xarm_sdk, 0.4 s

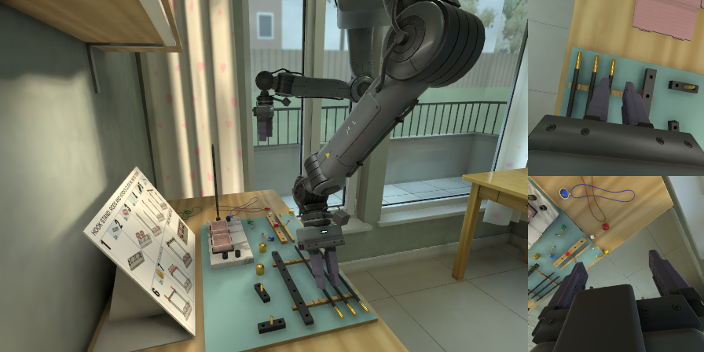R 343 -189 306, 0 0 -100, 0 -100 0, 94. L 78 344 70, -23 45 -86, 88 48 2, 23. Base. Camera 87 859 472, 24 -93 -30, -97 -24 -2
right.set_servo_cartesian([342.6, -189.0, 306.4, 180.0, 0.0, 0.0])
right.set_gripper_position(850)
left.set_servo_cartesian([78.3, 344.4, 70.0, 178.8, -30.5, 119.4])
left.set_gripper_position(204)
base.move(0.0, 0.0, 0.0)

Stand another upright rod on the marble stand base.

right.set_servo_cartesian([343.0, -188.7, 306.3, 180.0, 0.0, 0.0])
left.set_servo_cartesian([65.2, 356.4, 64.9, 179.9, -34.1, 117.9])
base.move(-0.1, 0.1, 0.0)
